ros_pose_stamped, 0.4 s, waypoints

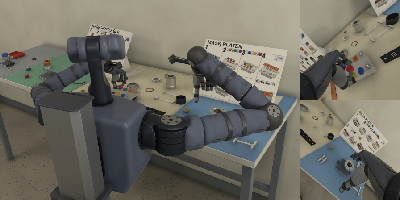R 449 -204 196, 0 0 -100, 100 0 0, 96, tips 15 -12 123, 21 106 124, 4 106 125, -13 107 122, -28 104 102. L 615 275 78, 0 0 -100, -98 18 0, 11, tips 17 -29 107, 18 -64 108, 6 -45 63, -10 -43 56, -22 -41 51. Base. Camera -704 -544 785, 80 40 -45, 42 -91 -5
right_pose: {position: {x: 0.4493, y: -0.2040, z: 0.1958}, orientation: {x: -0.707, y: -0.707, z: 0.000, w: 0.000}}
right_gripper: {position: 0.0960}
right_thumb: {thumb_x: 0.0149, thumb_y: -0.0120, thumb_z: 0.1231}
right_index: {index_x: 0.0211, index_y: 0.1057, index_z: 0.1242}
right_middle: {middle_x: 0.0040, middle_y: 0.1062, middle_z: 0.1253}
right_ring: {ring_x: -0.0125, ring_y: 0.1067, ring_z: 0.1216}
right_little: {little_x: -0.0282, little_y: 0.1044, little_z: 0.1022}
left_pose: {position: {x: 0.6153, y: 0.2750, z: 0.0784}, orientation: {x: 0.640, y: -0.768, z: 0.000, w: 0.001}}
left_gripper: {position: 0.0108}
left_thumb: {thumb_x: 0.0172, thumb_y: -0.0286, thumb_z: 0.1065}
left_index: {index_x: 0.0177, index_y: -0.0640, index_z: 0.1079}
left_middle: {middle_x: 0.0064, middle_y: -0.0447, middle_z: 0.0629}
left_ring: {ring_x: -0.0099, ring_y: -0.0428, ring_z: 0.0559}
left_little: {little_x: -0.0219, little_y: -0.0414, little_z: 0.0513}
base: {forward: 0.0000, left: 0.0000, turn_left: 0.000}

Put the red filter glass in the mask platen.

right_pose: {position: {x: 0.4493, y: -0.2042, z: 0.1958}, orientation: {x: -0.707, y: -0.707, z: 0.000, w: 0.000}}
right_thumb: {thumb_x: 0.0149, thumb_y: -0.0119, thumb_z: 0.1231}
left_pose: {position: {x: 0.6154, y: 0.3260, z: 0.0544}, orientation: {x: 0.641, y: -0.768, z: -0.001, w: 0.001}}
left_gripper: {position: 0.0000}
left_thumb: {thumb_x: 0.0172, thumb_y: -0.0340, thumb_z: 0.1040}
left_index: {index_x: 0.0190, index_y: -0.0568, index_z: 0.1046}
left_middle: {middle_x: 0.0065, middle_y: -0.0448, middle_z: 0.0628}
left_ring: {ring_x: -0.0100, ring_y: -0.0422, ring_z: 0.0561}
left_little: {little_x: -0.0211, little_y: -0.0407, little_z: 0.0514}
